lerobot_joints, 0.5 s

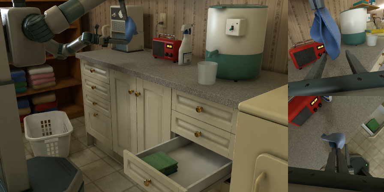R joints 119 14 -97 71 105 -104 111, 678 -87 743, 12 -17 -98, -82 -57 0, 5. L joints 54 22 -64 120 3 -50 54, 664 -107 596, 74 -67 -9, -67 -74 0, 66. Torso joints 681. Camera -418 -1630 853, 59 74 -32, 78 -63 -1
{"right_j1.pos": 119.2, "right_j2.pos": 13.5, "right_j3.pos": -97.0, "right_j4.pos": 71.4, "right_j5.pos": 105.2, "right_j6.pos": -103.6, "right_j7.pos": 111.0, "right_grip.pos": 4, "left_j1.pos": 54.1, "left_j2.pos": 22.4, "left_j3.pos": -64.5, "left_j4.pos": 119.6, "left_j5.pos": 3.2, "left_j6.pos": -49.7, "left_j7.pos": 53.7, "left_grip.pos": 51, "t1.pos": 680.5}

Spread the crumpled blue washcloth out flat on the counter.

{"right_j1.pos": 119.2, "right_j2.pos": 13.5, "right_j3.pos": -97.0, "right_j4.pos": 71.3, "right_j5.pos": 105.2, "right_j6.pos": -103.6, "right_j7.pos": 111.1, "right_grip.pos": 0, "left_j1.pos": 54.7, "left_j2.pos": 21.4, "left_j3.pos": -64.5, "left_j4.pos": 117.6, "left_j5.pos": 3.6, "left_j6.pos": -48.9, "left_j7.pos": 53.4, "left_grip.pos": 51, "t1.pos": 680.5}
